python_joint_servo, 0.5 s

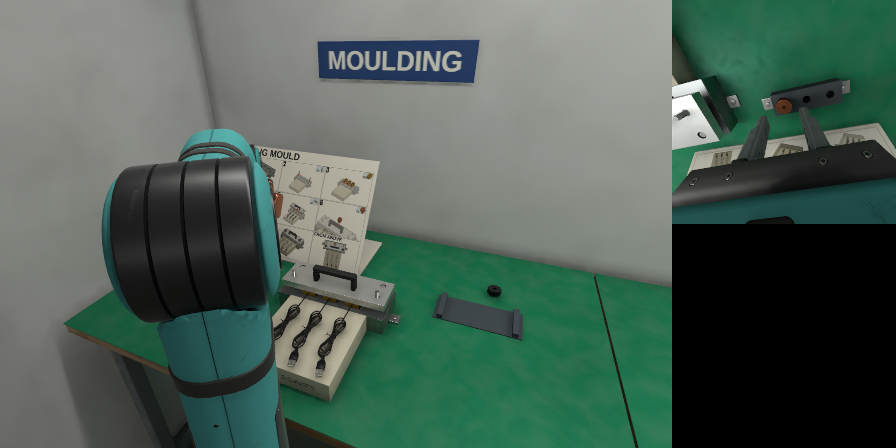R joints -16 0 108 0 72 35, 621 159 883, 0 0 -100, 33 94 0, 43. Base. Camera -141 -118 1382, 87 8 -48, 8 -100 -3
arm.servo_j([-0.278, -0.002, 1.885, -0.001, 1.255, 0.619])
arm.gripper.move(0.043)
base.move(0.000, 0.000, 0.000)

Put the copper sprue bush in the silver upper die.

arm.servo_j([-0.277, 0.008, 1.929, 0.000, 1.198, 0.617])
